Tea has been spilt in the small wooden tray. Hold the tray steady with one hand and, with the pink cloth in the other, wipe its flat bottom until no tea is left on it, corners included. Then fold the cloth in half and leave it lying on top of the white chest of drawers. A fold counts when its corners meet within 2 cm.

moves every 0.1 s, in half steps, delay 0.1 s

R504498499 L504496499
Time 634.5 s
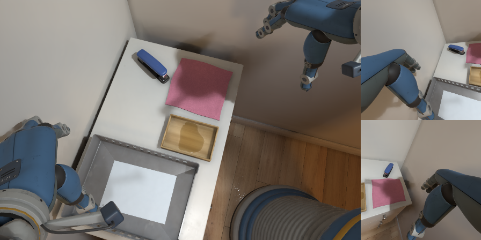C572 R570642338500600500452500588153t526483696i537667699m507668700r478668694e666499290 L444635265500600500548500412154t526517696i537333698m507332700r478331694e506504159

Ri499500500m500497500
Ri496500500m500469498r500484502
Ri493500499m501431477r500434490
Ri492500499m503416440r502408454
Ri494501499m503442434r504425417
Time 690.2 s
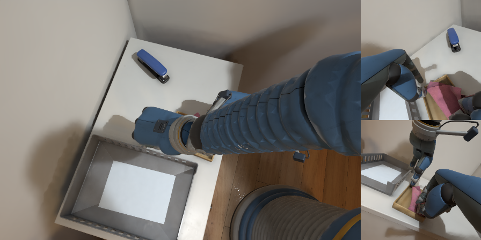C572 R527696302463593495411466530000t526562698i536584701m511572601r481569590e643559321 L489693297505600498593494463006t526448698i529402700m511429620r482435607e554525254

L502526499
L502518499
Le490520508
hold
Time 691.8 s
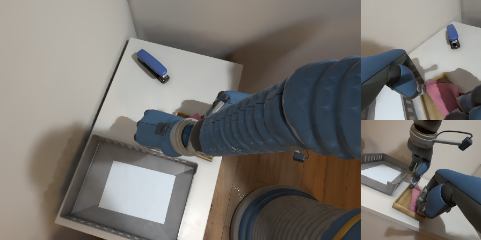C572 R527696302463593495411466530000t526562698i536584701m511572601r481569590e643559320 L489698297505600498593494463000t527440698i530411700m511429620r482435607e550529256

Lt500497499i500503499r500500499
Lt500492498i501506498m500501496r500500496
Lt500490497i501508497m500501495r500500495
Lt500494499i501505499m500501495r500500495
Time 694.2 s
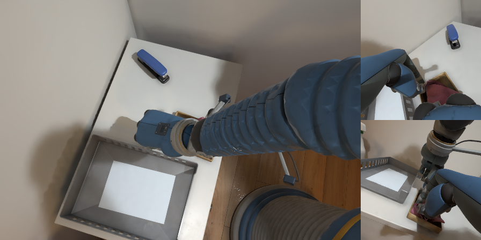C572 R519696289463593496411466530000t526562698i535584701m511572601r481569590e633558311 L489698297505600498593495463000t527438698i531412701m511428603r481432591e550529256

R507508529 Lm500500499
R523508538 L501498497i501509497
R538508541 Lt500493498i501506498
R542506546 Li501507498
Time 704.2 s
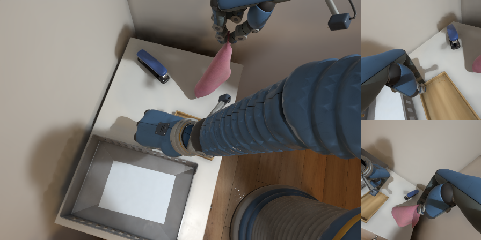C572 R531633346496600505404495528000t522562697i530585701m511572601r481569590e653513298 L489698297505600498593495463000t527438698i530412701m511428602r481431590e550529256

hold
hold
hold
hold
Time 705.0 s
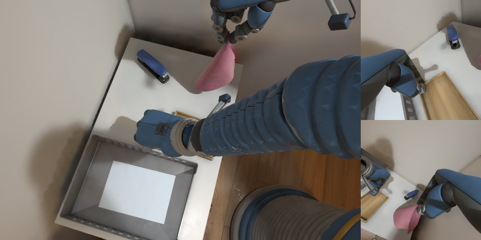C572 R531633346496600505404495528000t522562697i530585701m511572601r481569590e653513298 L489698297505600498593495463000t527438698i530412701m511428602r481431590e550529256

hold
hold
hold
hold
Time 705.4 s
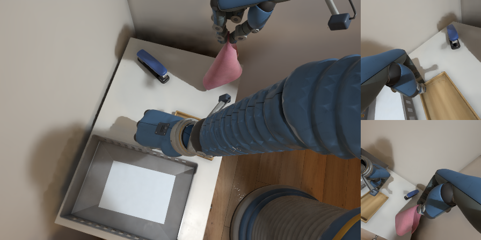C572 R531633346496600505404495528000t522562697i530585701m511572601r481569590e653513298 L489698297505600498593495463000t527438698i530412701m511428602r481431590e550529256

hold
hold
hold
hold
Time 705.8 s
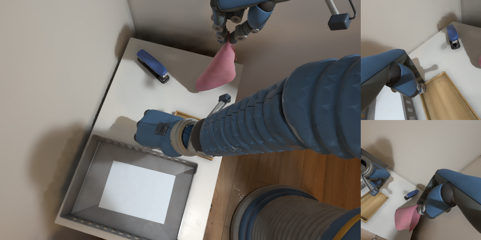C572 R531633346496600505404495528000t522562697i530585701m511572601r481569590e653513298 L489698297505600498593495463000t527438698i530412701m511428602r481431590e550529256

hold
hold
hold
hold
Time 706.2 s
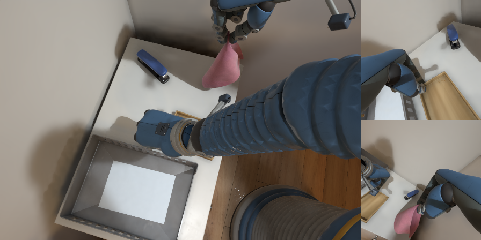C572 R531633346496600505404495528000t522562697i530585701m511572601r481569590e653513298 L489698297505600498593495463000t527438698i530412701m511428602r481431590e550529256

hold
hold
hold
hold
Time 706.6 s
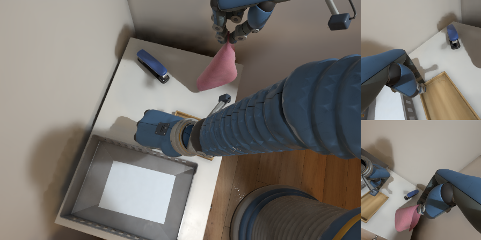C572 R531633346496600505404495528000t522562697i530585701m511572601r481569590e653513298 L489698297505600498593495463000t527438698i530412701m511428602r481431590e550529256

hold
hold
hold
hold
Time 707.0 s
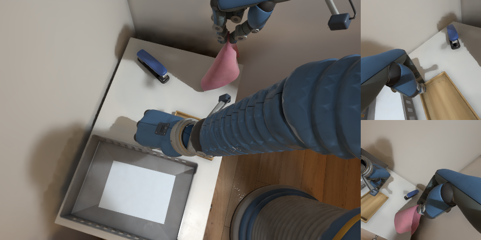C572 R531633346496600505404495528000t522562697i530585701m511572601r481569590e653513298 L489698297505600498593495463000t527438698i530412701m511428602r481431590e550529256

hold
hold
hold
hold
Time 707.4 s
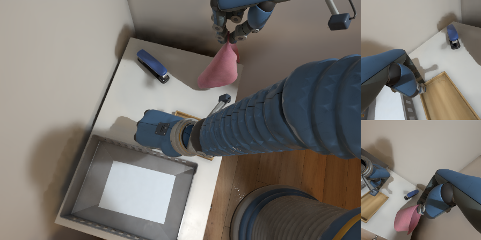C572 R531633346496600505404495528000t522562697i530585701m511572601r481569590e653513298 L489698297505600498593495463000t527438698i530412701m511428602r481431590e550529256

hold
hold
hold
hold
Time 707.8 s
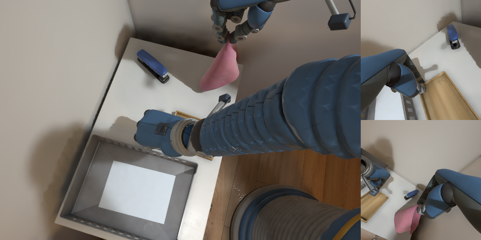C572 R531633346496600505404495528000t522562697i530585701m511572601r481569590e653513298 L489698297505600498593495463000t527438698i530412701m511428602r481431590e550529256

hold
hold
hold
hold
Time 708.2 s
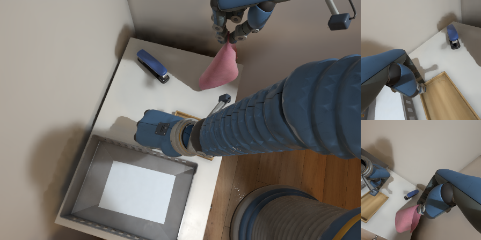C572 R531633346496600505404495528000t522562697i530585701m511572601r481569590e653513298 L489698297505600498593495463000t527438698i530412701m511428602r481431590e550529256

hold
hold
hold
hold
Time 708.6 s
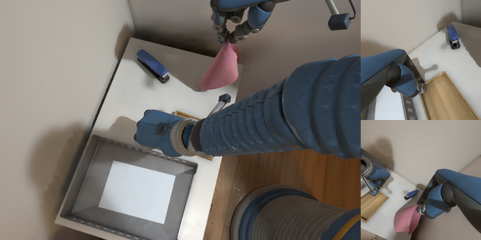C572 R531633346496600505404495528000t522562697i530585701m511572601r481569590e653513298 L489698297505600498593495463000t527438698i530412701m511428602r481431590e550529256

hold
hold
L502496499t500491497i501508497
Lt500497499i500503499
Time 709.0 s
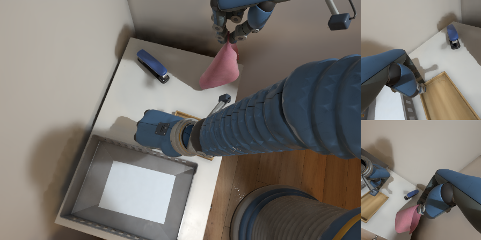C572 R531633346496600505404495528000t522562697i530585701m511572601r481569590e653513298 L489698297505600498593495463000t527438698i530412701m511428602r481431590e550529256

L502492499t500501500i500499500
L504486499t500502500i500498500
L504468499t500503500i500497500
L507448495501500502500t500504500i500496500
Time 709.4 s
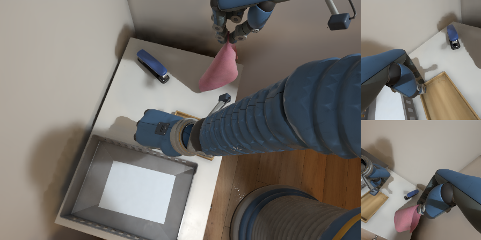C572 R531633346496600505404495528000t522562697i530585701m511572601r481569590e653513298 L489696297505600498593494463000t527440699i530409701m511428602r481431590e551528255

L525432486504500505500t500510500i499489500m500499505r500503506
R504496494 L549430472508498505500t500510500i498489500m500500507r500504510
R506496476500496500500 L578440457516498509500i499494499m500502512r500504511
R506496455497492499500 L599456446521496511500m500501507r500501509
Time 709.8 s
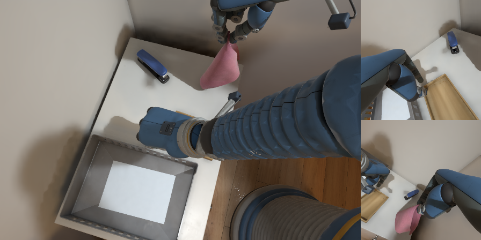C572 R531633345497600504404495527000t522562697i530585701m511572601r481569590e653513298 L495685295501600503593500463011t527451699i529399700m511429610r482435600e554518249

R508498439497490499500t505511497i502485495 L615478442526498511500m499499505
R510498432497488497500t505510498i502486496 L622498448528498511500m499500504r500500503
R510498432495488498500 L618520456525498510500i499500500m500500504
R509498430495488498500t506513497i503483495 L613536465523498508500m500500503r500500501
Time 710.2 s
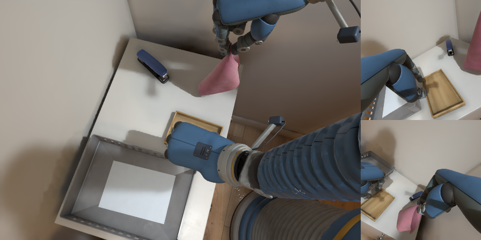C572 R532633335497600503402497521000t522562698i530585701m511572601r481569590e655511296 L513683287492598519593514466011t527451699i529399700m511429617r482436606e552517247

R508498432495488498500t506515495i503481493 L602548471520498507500t500500499m500500503
R509498430495488498500t506514495i503483494 L589554476519498505500m500501502
R507496431495488498500t505514496i502485495 L563552484
R508496428492488497500t505518496i503485495 L537548490506500500500
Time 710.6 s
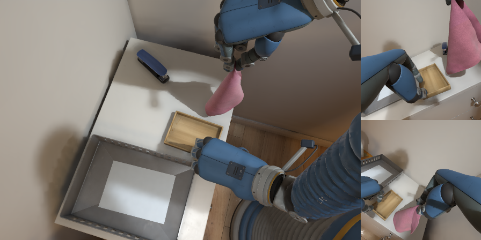C572 R533633325498600501401498516000t523559698i531582700m511572601r481569590e655509295 L526690283487595528593522469011t527451698i528399700m511430619r482435606e555528256

R507496429492486497500t505520495i503482494 L516542496
R509498434492488497500t505522494i503480493 L506538498
R507498452495490498500t505524492i503477491 L504524499
Rt506526491i504474490
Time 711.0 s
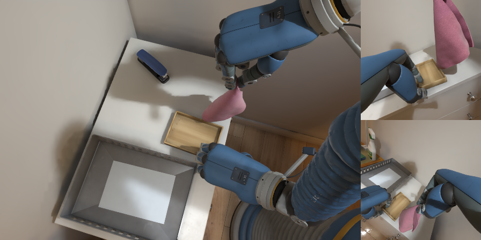C572 R534633313500600497400500508000t522561698i531584700m511572601r481569590e656508294 L528698283488595530593522469011t527451698i528399700m511430619r482435606e555540263

L504500499
Rt506522493i504476491
Rt505516495i503483494m500500499r500500499
Rt505513497i502487496
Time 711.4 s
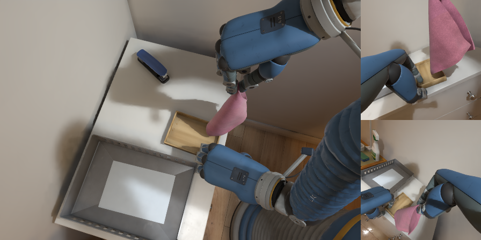C572 R534633312500600497400501507000t522561698i531584700m511572601r481569590e657508295 L529698283488595530593522469011t527451698i528399700m511430619r482435606e555540263

hold
hold
R503496497m500500501r500500501 Lt499500501
hold
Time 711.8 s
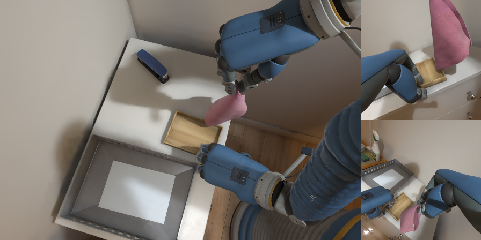C572 R534633312501600496400501507000t522561698i530585701m511572600r481569589e657508295 L529698283488595530593522469011t527451698i528399700m511430619r482435606e555540263

hold
Lt499500500
hold
hold
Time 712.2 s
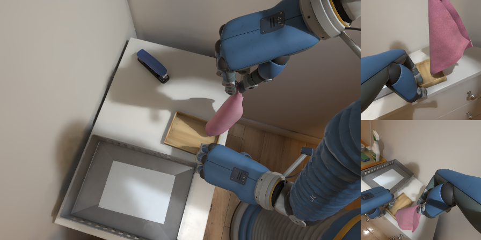C572 R534633311500600496400501507000t522561698i530585701m511572601r481569590e657508295 L529698283488595530593521469010t527451698i528399700m511430619r482435606e555540263

hold
hold
hold
hold
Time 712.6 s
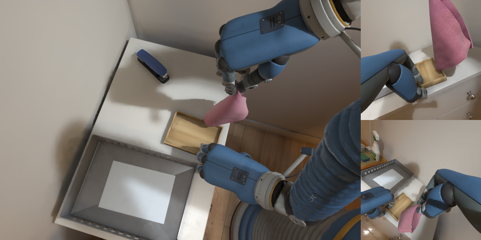C572 R534633311500600496400501507000t522561698i530585701m511572601r481569590e657508295 L529698283488595530593521469010t527451698i528399700m511430619r482435606e555540263

hold
hold
Lt498501499
R503506497498500501500 Lt499494499i500504500
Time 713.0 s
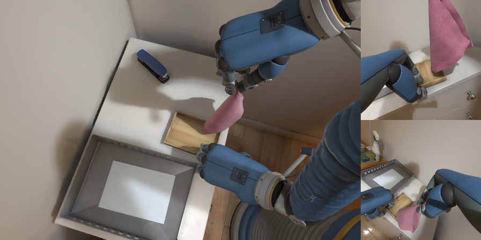C572 R534633311500600496400501507000t522561698i530585701m511572601r481569590e657508295 L529698283488595530593521469010t527451698i528399700m511430619r482435606e555540263

R500530489493500498500 Lt500495500
R497556482489500498500 Li501504500
R488578481484500498500 Lt501497500i501504500
R475584486484500498500 Lt500496500i500504500
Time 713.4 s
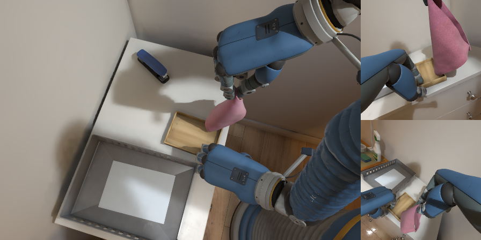C572 R533639310502600492400502507000t522561698i530585701m511572601r481569590e655511297 L529698282488595530593522469003t526446698i529403700m511430619r482435606e555540263

R455584496489498498500 Li500504500
R435582504491496499500t505514496i503483495 Lt500496500i500504500
R422580509t505517495i503481494 Lt500496500i500504500
R415578514496496501500t506519494i504479493 Lt500496500i501505500
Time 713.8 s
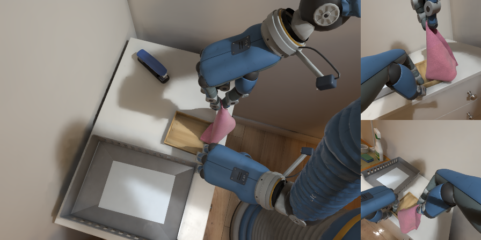C572 R525653309504599485400505505000t523561698i531584701m511572601r481569590e647525304 L529698283488595530593522469000t526441698i530408700m511430619r482435606e555540263

R412576517t506522493i504477491 Lt500496500i501505500
R412576517499496503500t506523492i504474490 Lt500501500i500503500
R412576517500496504500t505524491i503473489 Lt500497499i500503499r500500499
R425578512498496505500 Lt501494498i501505498m500500496r500499496
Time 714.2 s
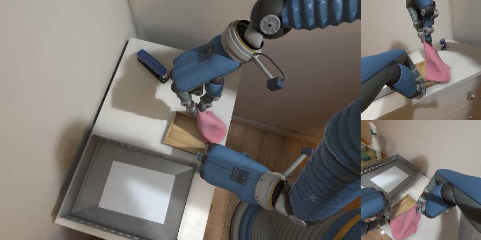C572 R511666312506598482400507502000t523562698i532584701m511572601r481569590e634544306 L528698283488595530593522469000t526440698i530411701m511430619r482435606e555540263

R453580501t505524492 Lt501491497i501507497m500501495r500500495
R490578487500498504500 Lm500501495r500500495
R525572475500498504500 Li501508498m500500495r500500495
R547564471500498504500 Lm500500495r500499495
